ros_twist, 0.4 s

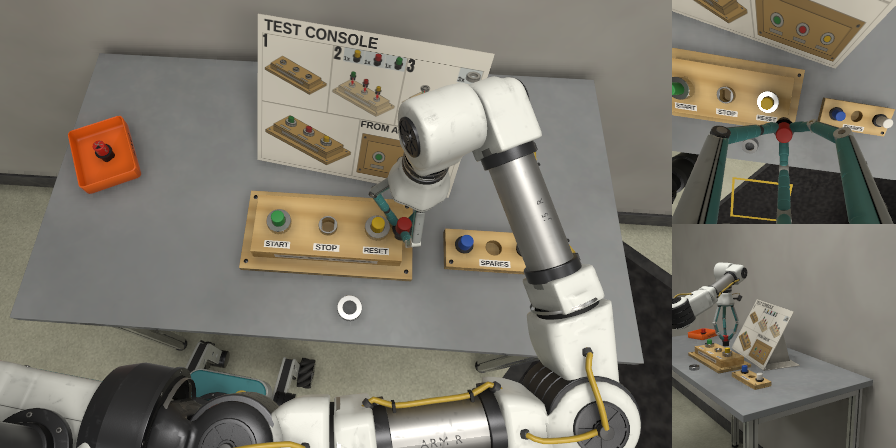R 422 -374 152, 0 0 -100, -26 -97 0, 19, tips 0 -16 199, 13 8 199, -14 8 199. Base. Camera 116 -313 871, 37 7 -93, 17 -98 0

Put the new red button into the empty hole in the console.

twist: {linear: {x: 0.022, y: 0.206, z: -0.003}, angular: {x: -0.01, y: 0.01, z: -0.03}}
gripper: {position: 0.004}
thumb: {thumb_x: 0.000, thumb_y: 0.000, thumb_z: 0.000}
index: {index_x: 0.000, index_y: 0.000, index_z: 0.000}
middle: {middle_x: 0.000, middle_y: 0.000, middle_z: 0.000}
cmd_vel: {linear: {x: 0.000, y: 0.000}, angular: {z: 0.000}}
